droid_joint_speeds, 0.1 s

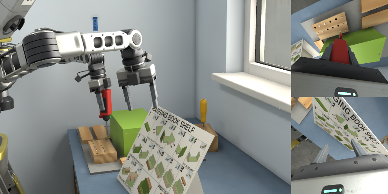R joints 127 58 -122 95 -76 81 -29, 485 -330 307, 17 0 -99, 86 -49 15, 72. L joints 87 39 -87 112 82 -85 41, 430 111 205, 14 -8 -99, 52 85 0, 42. Torso joints 440. Base. Camera 186 -1546 613, 24 95 -22, 97 -25 -3

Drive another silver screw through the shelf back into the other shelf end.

[-0.02, -0.02, 0.00, -0.04, 0.01, -0.01, -0.02, 0.35, -0.08, -0.02, -0.04, -0.05, -0.08, 0.06, -0.02, 0.71, -0.001, 0.000, 0.000, 0.00]
